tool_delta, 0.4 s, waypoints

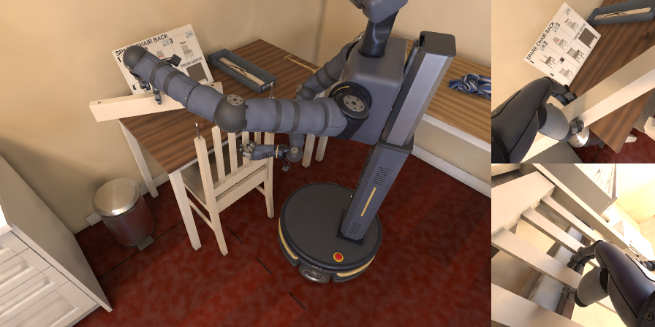R -17 938 969, -66 4 75, -75 0 -66, 33, tips 14 23 124, 24 71 125, 6 71 126, -10 43 56, -22 42 51. L -311 590 855, 0 100 0, 21 0 -98, 24, tips 15 -27 124, 24 -66 125, 6 -66 125, -10 -43 56, -22 -42 51. Base. Camera 1641, -2 74 67, 100 2 0

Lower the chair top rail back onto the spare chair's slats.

R380494503501541500521t501489500i500510500m500510500r500498508l501498506 L501500498500500499486t502467486i497518494m499517492r500500499l501501500 B500500500
